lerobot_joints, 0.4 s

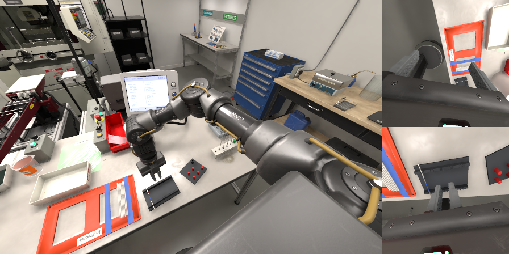R joints 87 6 -112 86 -70 8 -15, 475 -71 100, -17 -2 -99, 9 -100 0, 16. L joints 140 55 -135 123 -75 22 -150, 421 402 348, 1 -1 -100, 87 -50 1, 110. Torso joints 919. Base. Camera 121 -42 720, 62 -37 -69, -51 -86 0
{"right_j1.pos": 87.1, "right_j2.pos": 5.9, "right_j3.pos": -112.4, "right_j4.pos": 86.2, "right_j5.pos": -69.7, "right_j6.pos": 8.0, "right_j7.pos": -14.7, "right_grip.pos": 14, "left_j1.pos": 140.3, "left_j2.pos": 55.0, "left_j3.pos": -134.6, "left_j4.pos": 122.7, "left_j5.pos": -74.6, "left_j6.pos": 21.8, "left_j7.pos": -150.0, "left_grip.pos": 100, "t1.pos": 919.4, "forward.pos": 0.0, "left.pos": 0.0, "turn_left.pos": 0.0}

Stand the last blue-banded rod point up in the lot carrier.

{"right_j1.pos": 83.2, "right_j2.pos": -6.9, "right_j3.pos": -117.2, "right_j4.pos": 64.5, "right_j5.pos": -69.6, "right_j6.pos": 24.4, "right_j7.pos": -18.8, "right_grip.pos": 14, "left_j1.pos": 140.3, "left_j2.pos": 54.8, "left_j3.pos": -134.5, "left_j4.pos": 122.8, "left_j5.pos": -74.5, "left_j6.pos": 21.9, "left_j7.pos": -149.7, "left_grip.pos": 100, "t1.pos": 919.7, "forward.pos": -0.1, "left.pos": -0.1, "turn_left.pos": 0.0}
